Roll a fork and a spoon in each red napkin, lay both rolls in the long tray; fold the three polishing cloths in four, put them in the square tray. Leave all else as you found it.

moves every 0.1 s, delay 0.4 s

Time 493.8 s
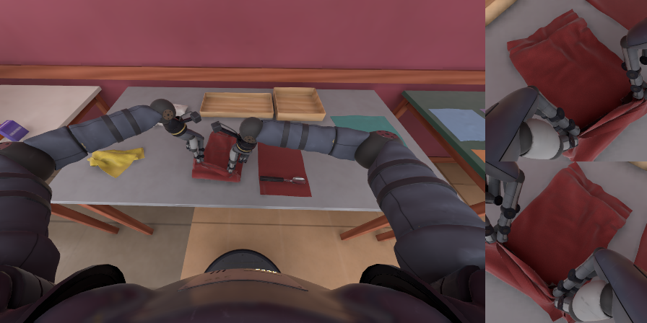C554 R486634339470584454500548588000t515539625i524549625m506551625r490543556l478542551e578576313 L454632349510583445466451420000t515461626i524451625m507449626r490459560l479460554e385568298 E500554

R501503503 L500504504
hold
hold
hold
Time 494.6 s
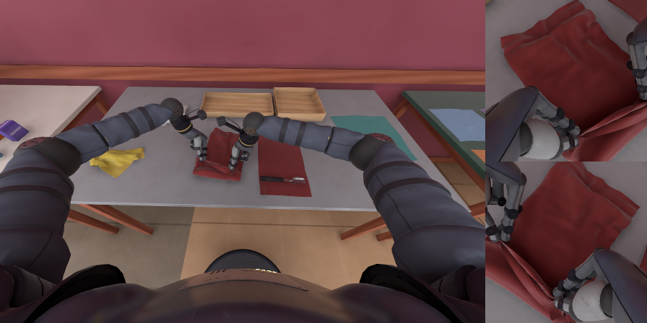C554 R487637343468578446499556583000t515539625i524549625m506551625r490543556l478542551e576578313 L455637354508578438467444424000t515461626i524451625m507449626r490459560l479460554e394571304 E500554

R501503504 L501505507
R501502502 L501503504
hold
hold
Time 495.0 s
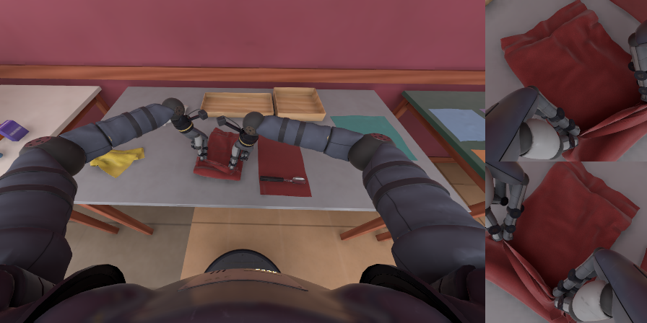C554 R487637344468578446499556583000t515539625i524549625m506551625r490543556l478542551e576578313 L455638356508578438467444424000t515461626i524451625m507449626r490459560l479460554e395572305 E500554

hold
hold
hold
Rt501511496i499497499m500497498r499500501l500500501 L500499501499500500500t500493498i499500500m500501499r500500501l500500501
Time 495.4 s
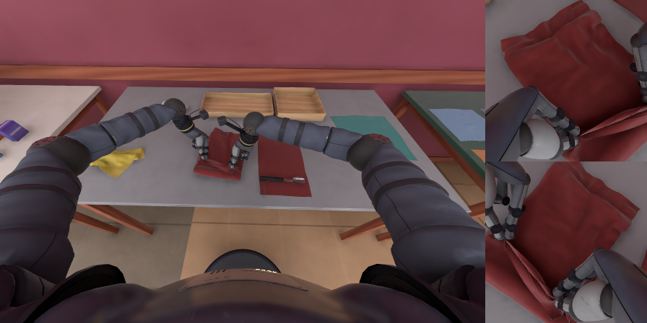C554 R487638345468578446499556583000t515539625i524549625m506551625r490543556l478542551e575579313 L456640358508578438467444424000t515461626i524451625m507449626r490459560l479460554e397573306 E500554

R500499501t501499499i501508501m501507500r500498504l501498503 L500498502t500503500i500490502m500491500r500500502l500500502
Rt500487499i500518500m501517500r500497508l501498506 Lt500514499i500481501m500482500l500500503
R500498501t500483499i501520500m500519500r500499505l501498506 L500499501t500517499i501481501m499481500r500500502l500500503
Ri500516499r500500502 Li500485499r500500502
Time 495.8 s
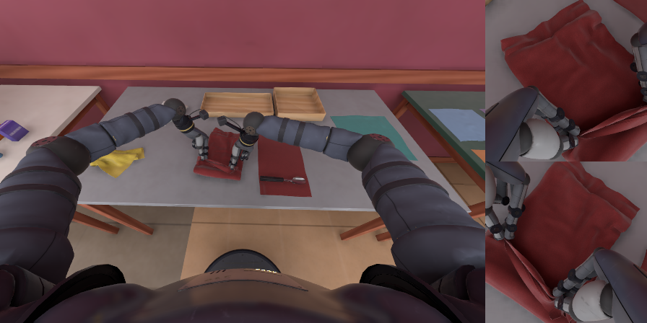C554 R487638345468578446499556583000t515539625i524549625m506551625r490543556l478542551e575579313 L456640358508578438467444425000t515461626i524451625m507449626r490459560l479460554e397573305 E500554

Rt500493500i500508499r500500502l500499503 Li499493498r500500502
R500500500l500500502 Lr500500502l500501501
Rr500500502
Rr500500502 Lr500501501
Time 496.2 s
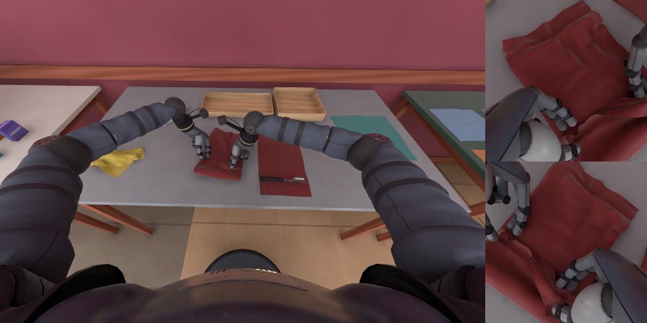C554 R487638345468578446499556583026t515526624i524567626m506569625r490541563l479539557e575579313 L456639358508578437467443425027t515474625i525433627m506431626r490459563l478460558e398572306 E500554

Lr500501501l501500501
hold
hold
hold
R500500499
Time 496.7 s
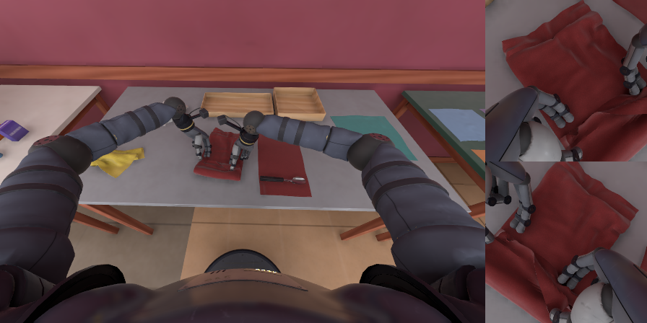C554 R487638345468578446499556583035t515522624i524572625m506572625r490541566l479539560e575579313 L456639358508578437467443425035t515478624i523429625m506428626r490460566l478461559e398572306 E500554

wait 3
R501496505502500499500e499493503 L501496505503500500500
R503491511505500499500 L503490510506500499500
R504485513508500498500 L504484513508500498500
R505481514509501498500 L503480514509500498500e496488501
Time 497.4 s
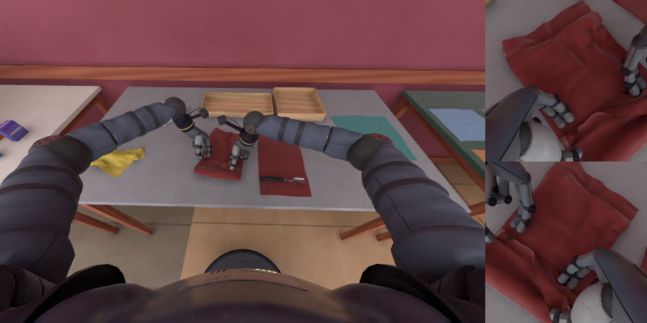C554 R487638345468578446499556583035t515522624i524572625m506572625r490541566l479539560e575579313 L456639358508578437467443425035t515478624i523429625m506428626r490460566l479461560e398572306 E500554

R505480515509501498500 L503478514509501498500
R504480515509501498500 L504479513509501498500
R502485511507501499500 L503484511507501498500
R502490508505500499500 L502490507504500499500
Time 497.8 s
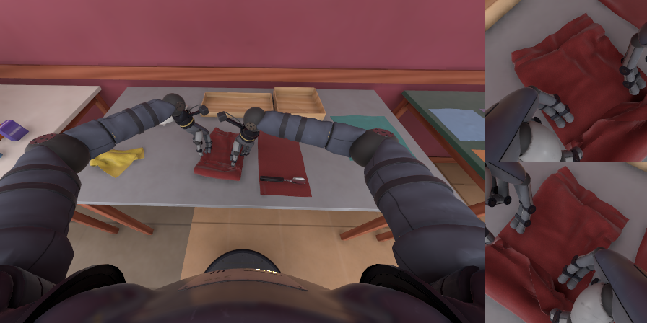C554 R488634349469582452500550586035t515522624i524572625m506572625r490541566l479539560e576575314 L457635362509582444466450421035t515478624i523429625m506428626r490460566l479461560e397571306 E500554

L501495503502500500500
hold
hold
hold
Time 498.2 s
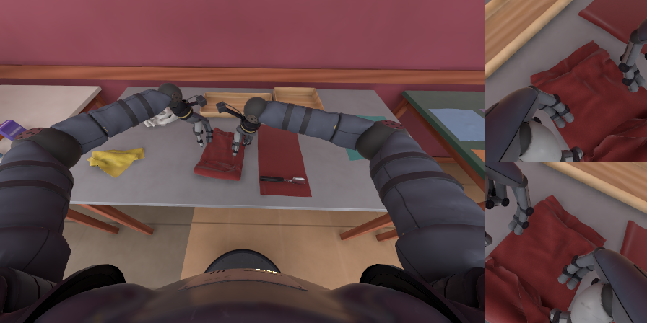C554 R490626356471588463503539592035t515522624i524572625m506572625r490541566l479539560e577570315 L458627369511588454463461416035t515478624i523429625m506428626r490460566l479461560e396567306 E500554

R502500507502501500500t500493500i500507500m500507500 L501501507503500499500t500507500i500493500m500494499
R504502516505501499500 L502502515506500498500
R505503523508501498500t500495500 L504503522508501498500t500505500m500495500
R506504527510501498500 L506504526510501498500
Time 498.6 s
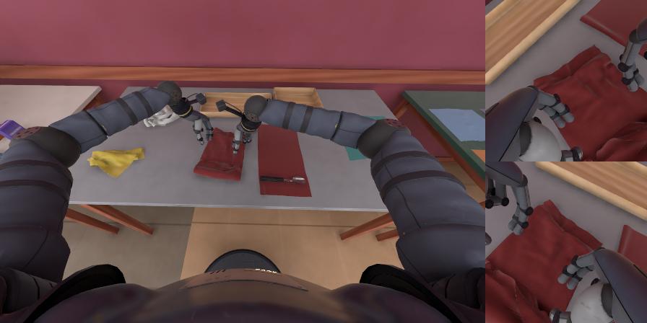C554 R491625357472589465503537593035t515522624i524572625m506572625r490541566l479539560e577569315 L459626369511589456463463415035t515478624i523429625m506428626r490460566l479461560e396566306 E500554

R507504528511501498500e497497502 L506505527510501498500
R508504528511501497500 L506504527511501498500
R508504528511501497500 L505503528511501497500
R507506528510502498500 L505504527511501497500
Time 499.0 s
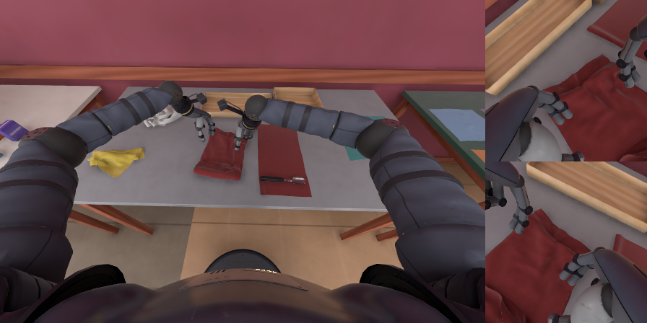C554 R493626365473593474505528596047t515516624i524578625m506578625r490541566l479539560e576570315 L460627377513593465461472412047t515484624i523422625m506422625r490460566l479461560e398568307 E500554

R506510527509501498500 L505510525510501498500
R505514525508501498500 L504515524508500498500e517508505
R505518522507501498500 L503519521507500499500
R504521518506500499500 L502521517506500499500
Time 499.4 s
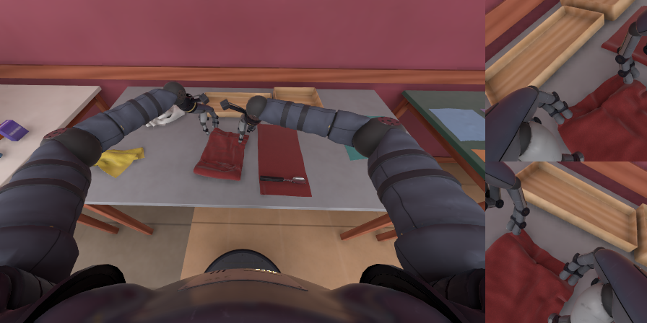C554 R496628379477597490507512599048t515516624i524579625m506579625r490541566l479539560e575569316 L463628390517596479459488410047t515484624i523422625m506422625r490460566l479461560e403571310 E500554

R502519511 L501518510
R501513504502500500500 L500513503
R500506500 L500506500
hold
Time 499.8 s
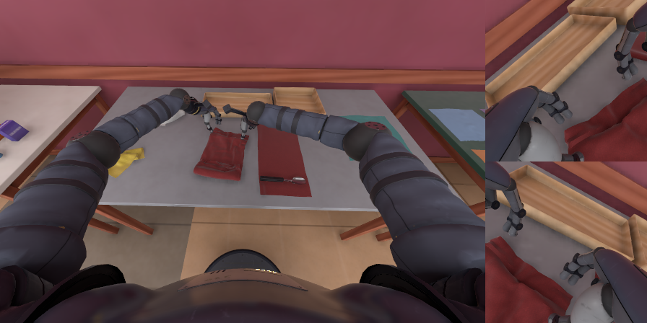C554 R498635390479598500508501600048t515516624i524579625m506579625r490541566l479539560e571572316 L464636401519598490458499409047t515484624i523422625m506422625r490460566l479461560e411575312 E500554

L501500500
hold
L500500500
R500501500
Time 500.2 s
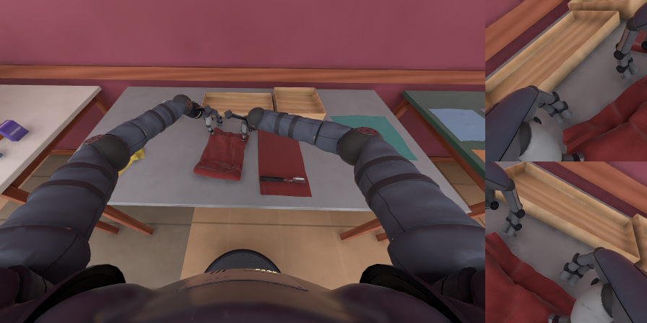C554 R499640392479598503508499600048t515516624i524579625m506579625r490541566l479539560e569576316 L464640403519598492458501409047t515484624i523422625m506422625r490460566l479461560e415578312 E500554

R500503500 L500503500
R500506501499500500500 L500506500499500500500
R500508501 L500508500
R500508501499500500500 L500507501
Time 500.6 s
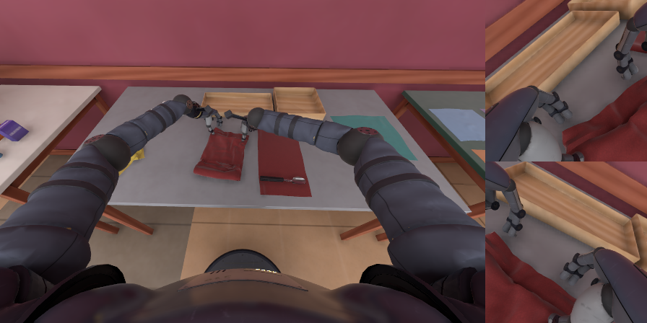C554 R499640392479598503508499600048t515516624i524579625m506579625r490541566l479539560e569576315 L465641403519598492458501409047t515484624i523422625m506422625r490460566l479461560e415578312 E500554

L500504500
L500503499499500501500
Rm500500501 L500503500
hold
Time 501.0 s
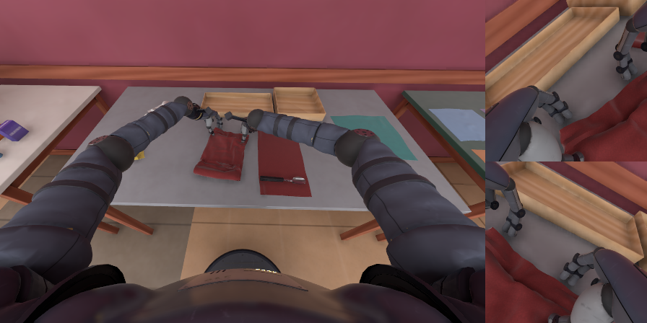C554 R499643392479598502508500600048t515516624i524579625m506578625r490541566l479539560e567577315 L465643403519598492458500409047t515484624i523422625m506422625r490460566l479461560e417579313 E500554

Rt500502500i500499500 Lt500498500
Rt500506500i500495500m500496501 Lt500493500i500505500m500504501
Rt500505500 Lt500494500
R500503500t500505500i500495500m500495500 Lt500495500m500504500
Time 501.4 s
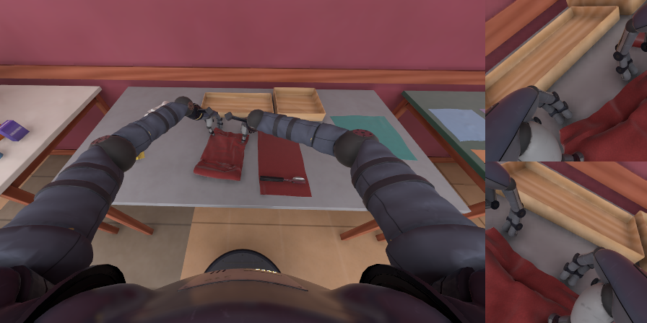C554 R499643393480598502508500600048t515516624i524579625m506578625r490541566l479539560e567578316 L465643403519598491458500409047t515484624i523422625m506422625r490460566l479461560e418580313 E500554

Rt500504500i500495500m500495500 Lt500496500i500504500m500505500
Rt500504500i500495500m500495500 Lt500496500i500504500m500505500
Rt500504500i500495500m500495500 Lt500496500i500504500
Rt500504500i500495500m500495500 Lt500496500i500504500m500504500
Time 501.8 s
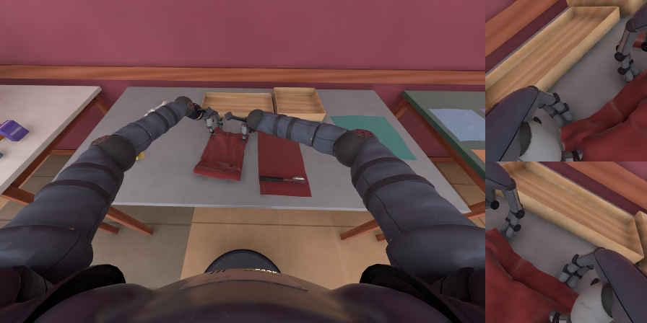C554 R499643393480598502508499600040t515520624i524574625m507576625r490541566l479539560e567578316 L465643403519598492458500409038t515479624i523426625m506424625r490460566l479461560e418579313 E500554

Rt500504500i500495500m499495500 Lt500496500i500504500m500504500
Rt500505500i500495500 Lt500495499i500504500m500504500
Rt500505500i500495500m500496501 Lt500495500i500504501m500504501
Rt500505500i500495500m500496501 Li500504500m500504501
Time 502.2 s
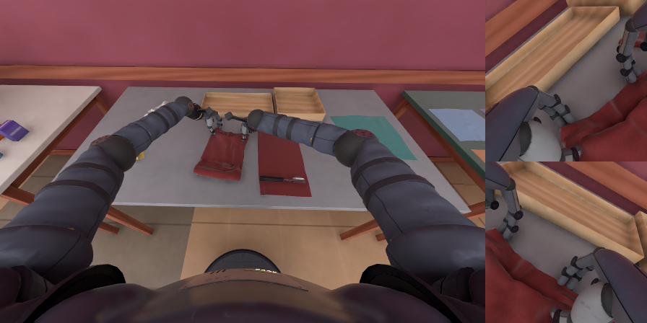C554 R499643393480598502508499600029t515525625i524568625m507571625r490541566l479539560e567578316 L465643403519598492458500409030t515475625i523431625m506429625r490460566l479461560e418580313 E500554

Rt500505500i500495500m500496501 Lt500497500i500505500m500504501
Rt500505500i500494500m500495500 Lt499495500i500506500m500505500
Rt500505500i500494500m500495500 Li500505500m500505500
Rt500505500i500494500m500495500 Lt500495500i500506500m500505500
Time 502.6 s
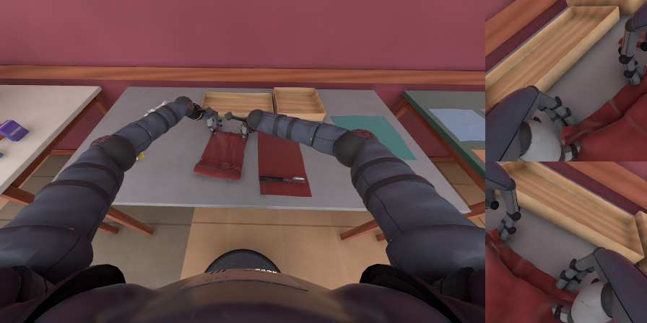C554 R499643393480598502508499600019t515530625i524561626m506566625r490541566l479539560e567578316 L465643403519598491458500409020t516470624i523436626m506433625r490460566l479461560e418580313 E500554

Rt500505500i500494500m500496501 Lt500495500i500506500m500504501
Rt500506500i499494499m500496501 Lt500495500i500506500m500504501
Rt500506500i499494499m500496501 Lt500494499i500507499m500505500
Rt500507500m500495500 Lt500494500i500507499m500505500
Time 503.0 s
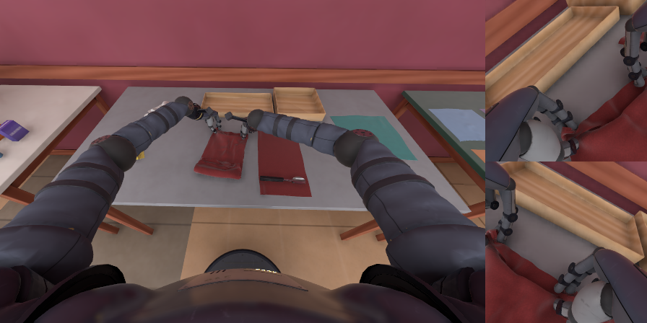C554 R499643393480598502508499600007t515536625i524555626m507561625r490541566l479539560e567578316 L465643403519598491458500409010t515465625i523442626m506439625r490460566l479461560e418579313 E500554

Rm500495500 Lt500493499m500505500
Rt500506499m500495500 Lt500492499m500505500
Rm500495500 Lt500497499i499502499m500505500
Rm500494499 Lm500506500
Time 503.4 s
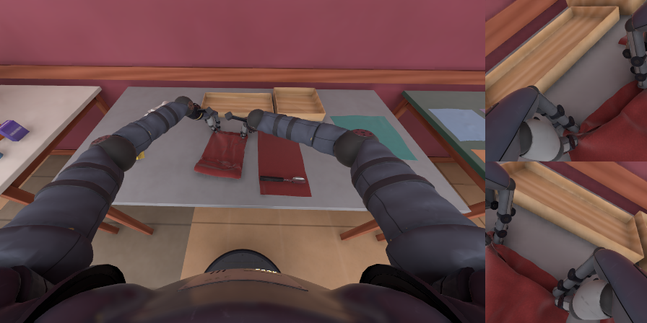C554 R499643393480598502508499600000t515541625i524549625m507556625r490541566l479539560e567578316 L465643403519598491458500409000t515461625i524448626m507445625r490460566l479461560e418579313 E500554

R499502499t501508498m499498499e500497501 L499502499500500500500t501492498i499504499m499502499
R499498497500500500500t501513496i499496499m499496498r500500499l500500499 L498498498t501486496i499505498m499503498r500499498l500500498
R498493496501500500500t501518495i498494498m499494497r500500497l501500497 L498492496501500499500t502482495i498506498m499504497r500500497
R499486496503500500500t501515495i498495498m499494497 L499484495503500499500t501485495r500500497l501500497
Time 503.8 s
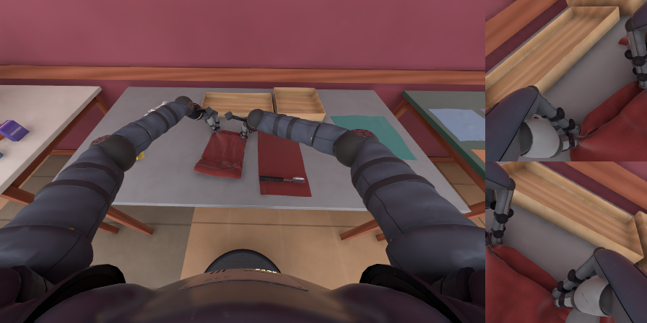C554 R499643393480598502508499600000t514540626i524548625m507552626r490541566l479539560e567577316 L465643403519598491458500409000t514462626i524451625m507449626r490460566l479461560e418579313 E500554

R499482494503500499500t501511497i498496499m499495498r500500497l501500497 L499481493504500499500t501489497i498505498m500503498r500500497
R499482493503500499500t501510497i499497499m500496498r500500497 L498482491503500499500t501490497r500500497l500500498
R498484492503500499500m500496498l500500498 L498483490503500499500l500500498e479490494
R498486491503500499500r500501498l500501499 L498484490503499499500r500499498l500499498
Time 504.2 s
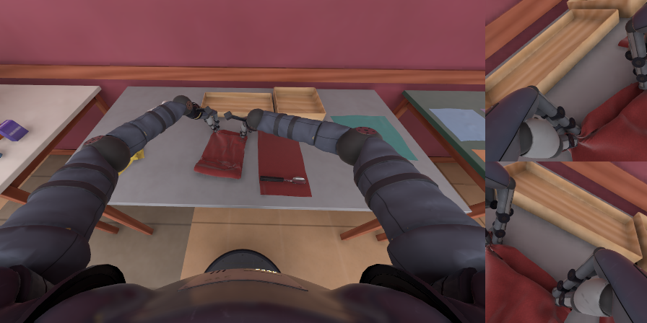C554 R498641391480598503508498600000t515542626i524548625m507553626r490541564l479539558e568576315 L464640402520598493458501409000t514461626i525450626m506448626r490460564l479461558e415579312 E500554

R498486489503500500500l500501499 L498484488503499499500
R498486488503499500500 L497484487503500499500
R498486489503499499500e507492500 L497484488503500499500
R497486489503500499500e505490501 L498485489502500499500
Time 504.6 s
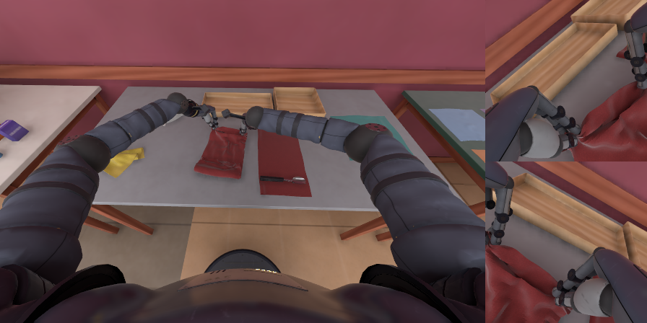C554 R498633388481598508508493599000t515542626i525548625m507553626r490540561l479539555e572573316 L464632398521598498459507409000t515461626i526450625m507448626r490460561l479460555e405576309 E500554

R498487489503500499500e505494500 L498485488502500499500
R498487489503499499500 L498485488503500499500
R498488489502499499500 L498486489503500499500
R498491492 L498490492
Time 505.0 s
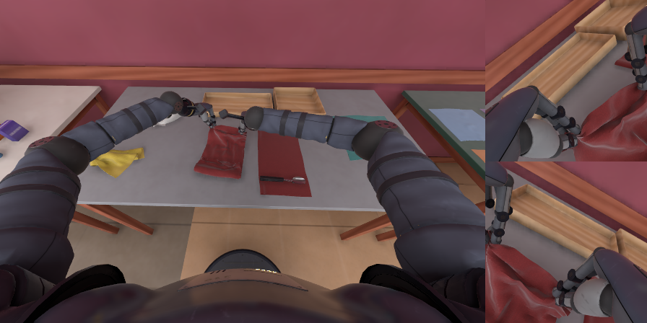C554 R497627384482597513507488599000t515542626i525548625m506553626r490541560l479540554e575571316 L462625393522597503460512409000t515461626i526450625m507448626r490459560l479459554e397573305 E500554

R499495496501500500500 L499494495501500500500
R500498499
hold
hold
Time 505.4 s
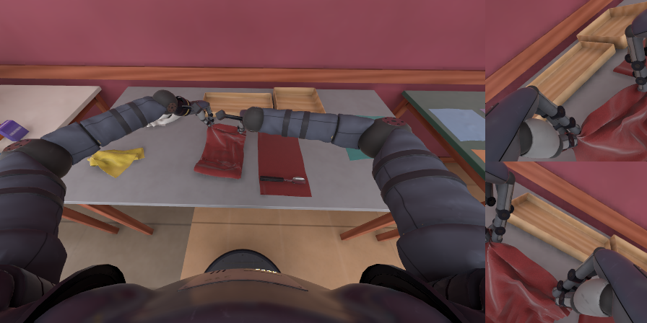C554 R496622379483597517506484599000t515542626i525548625m506553626r490541560l479540554e577569315 L462619389523597507460516410000t515461626i526450626m507448626r490459560l479459554e390570302 E500554

hold
hold
hold
hold
hold
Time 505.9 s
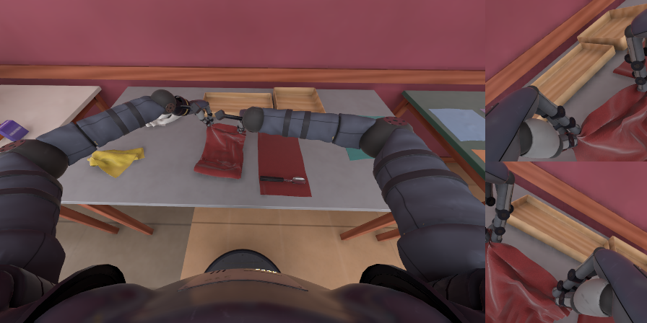C554 R496621378483597518506483598000t515542626i525548625m506553626r490541560l479540554e578568315 L461618388523597508460517410000t515461626i526450626m507448626r490459560l479459554e389570301 E500554

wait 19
R499496494501499500500 L499496494501499500500
R498492487 L497492487
R497489482502499499500 L496489481502499499500
R496487479503499499500 L496487477503499499500
R495487478503499499500e504494500 L495486476502499500500
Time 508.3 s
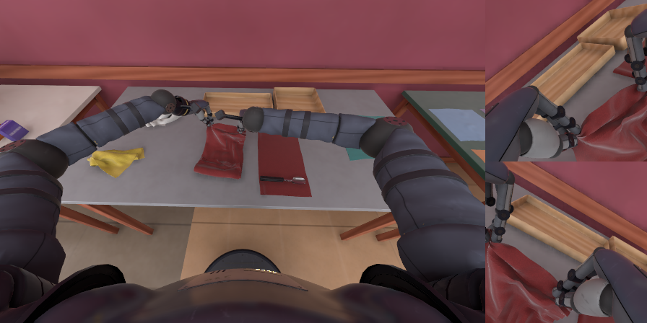C554 R496621378483597518506483598000t515542626i525548625m506553626r490541560l479540554e578568315 L461618388523597508460517410000t515461626i526450626m507448626r490459560l479459554e389570301 E500554

R495487479502499499500e502492501 L495487476502499500500
R496488478502499499500e501493501 L496488476502499499500
R496489477502499499500 L496489475502499499500
R496490477502499500500 L496490475t501489497
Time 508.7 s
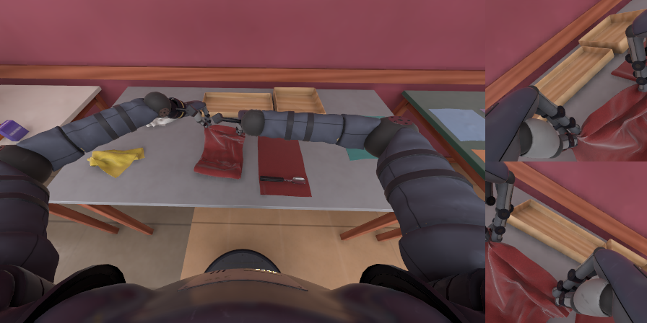C554 R495616371483596520504480598000t515542626i525548625m506553626r490541560l479540554e580567315 L460614380524596512462520410000t515461626i526450626m507448626r490459560l479459554e383569295 E500554

R496492476501499500500 L496492474501499500500t501491497
R496494475501499500500 L496493474501499500500e488495483
R496494475 L496494474501500499500e489493483
R496494476501499499500 L496494474501500499500
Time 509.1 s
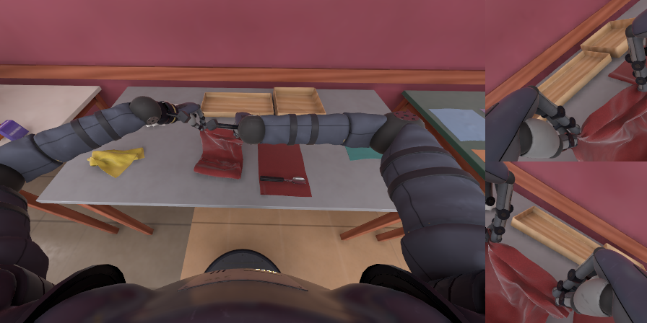C554 R493611361484596524503476597000t515542626i525548625m506553626r490541560l479540554e580564315 L458608369524596515464524410000t515461626i526450626m507448626r490459560l479459554e376567287 E500554

R496495476 L496496473501499500500
R496499475501499500500e493500502 L496499473501499500500
R496503475501499500500e491502502 L496503474
R496506476501500499500e489506502 L496506474501500500500
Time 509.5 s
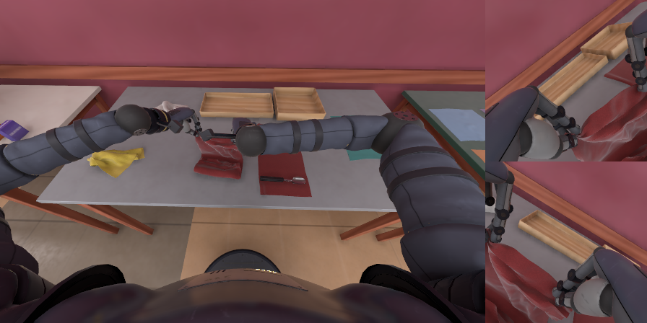C554 R491608351484595526502474597000t515542626i525548625m506553626r490541560l479540554e580565315 L456605358524595518465526410000t515461626i525450625m507448626r490459560l479459554e370565279 E500554

R496507476501500499500e489507502 L496508474
R496508476501499500500e489508501 L496509475501499500500
R496508477501499500500e489509501 L496508476501499500500
R497506482 L497506481
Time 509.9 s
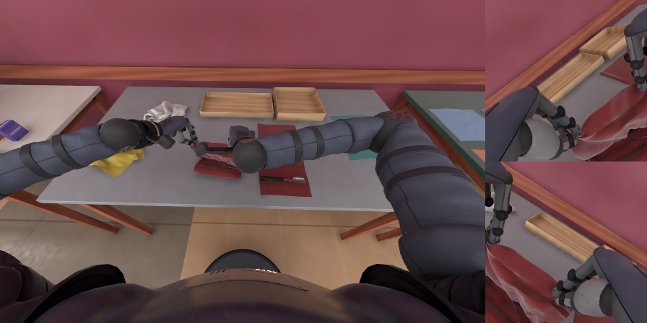C554 R489607340484595527500472596000t515542626i525548625m506553626r490541560l479540554e577565316 L454604346525595520466527410000t515461625i525450625m507448626r490459560l479459554e366564271 E500554

R498504488501500499500 L498504487500500499500
L500502494
R500501499 L500501499500500500500
hold
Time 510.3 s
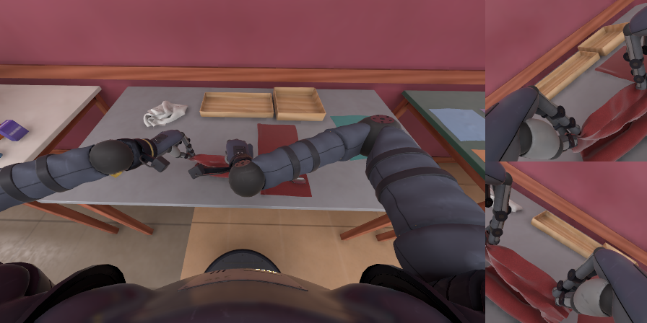C554 R487610329484594529499471596000t515542626i525548625m506553626r490541560l479540554e572569317 L452608335524594522467529410000t515461625i525450625m507448626r490459560l479459554e362563262 E500554

hold
hold
hold
hold
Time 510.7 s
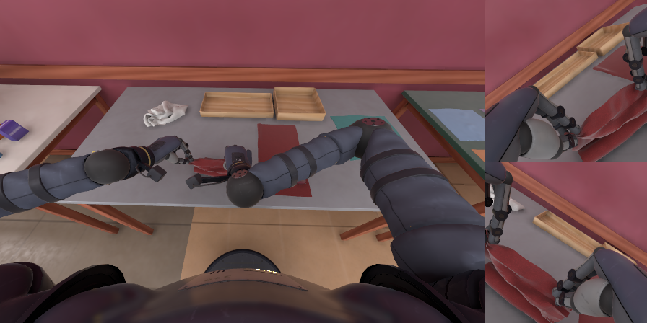C554 R487611326485594530499470595000t515542626i525548625m506553626r490541560l479540554e570570317 L451609332525594522468530410000t515461625i525450625m507448626r490459560l479459554e361562259 E500554

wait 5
R499504496 L500504495
R499509492499500501500 L499510491
R498513488498500501500 L498514488499500500500
R498516486498500500500 L497516485498500501500
R498517487498500500500e493510498 L497518485498500501500
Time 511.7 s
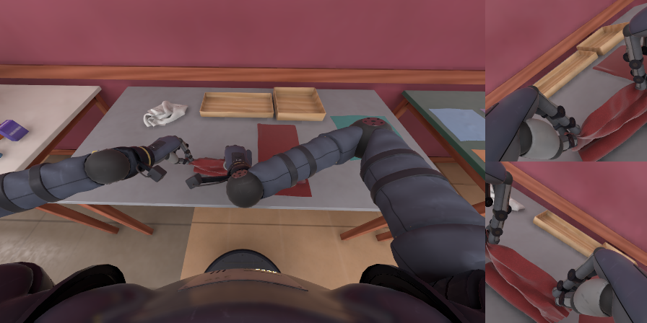C554 R487611326485594530499470595000t515542626i525548625m506553626r490541560l479540554e570570317 L451609332525594522467530410000t515461625i525450625m507448626r490459560l479459554e361562259 E500554

R498518488497500500500e495509498 L498519486497500500500
R498520490496500501500 L499521488496500500500
R498521492496500501500 L499522491495500501500
R500521494495500501500 L499522493495500501500
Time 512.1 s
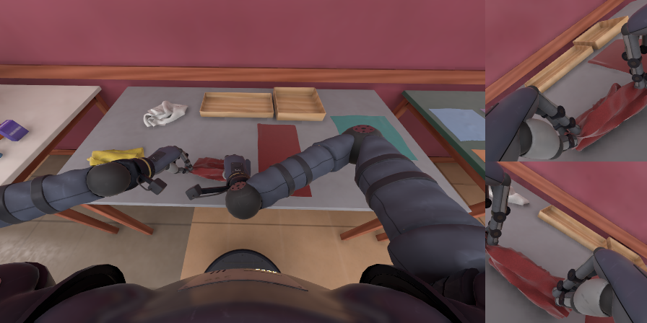C554 R486618321484595527499472596000t515542626i525548625m506553626r490541560l479540554e568575316 L450616326524595521467528410000t515461625i525450625m507448626r490459560l479459554e361562256 E500554

R500520495495500501500 L499521493495500501500
R499515496496500501500e501506497 L500517494496500501500
R499510497 L500510497497500501500
R500505498499500500500 L500505498
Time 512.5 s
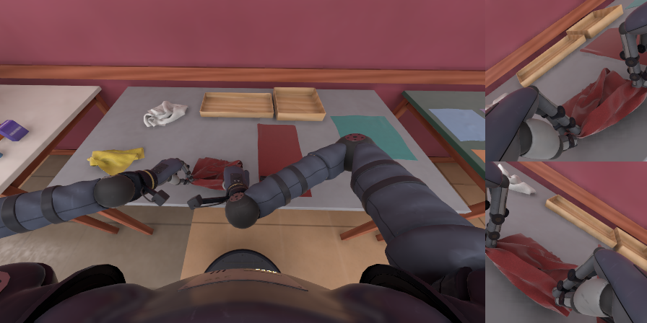C554 R485627316483596522499478598000t515542626i525548625m506553626r490541560l479540554e567580315 L450625321523596514467522408000t515461625i525450625m507448626r490459560l479459554e361564255 E500554

hold
L500500500
hold
hold
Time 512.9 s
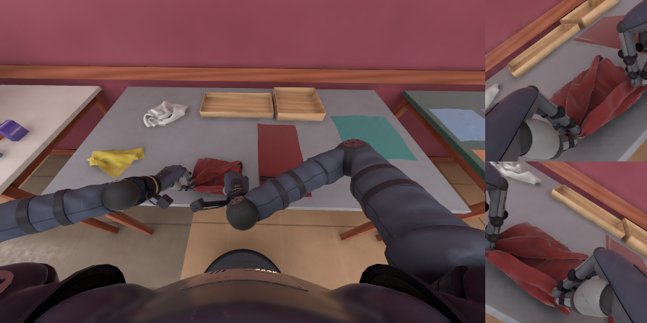C554 R485633314482597517499483598000t515542626i525548625m506553626r490541560l479540554e567584313 L449632319522597509467516407000t515461625i525450625m507448626r490459560l479459554e361566256 E500554

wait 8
R500502500499500500500 L500503499499500500500
R500505500497500500500 L500506499498500500500
R500508499496500501500 L500509499497500500500
R500510499496500501500 L500511498496500501500
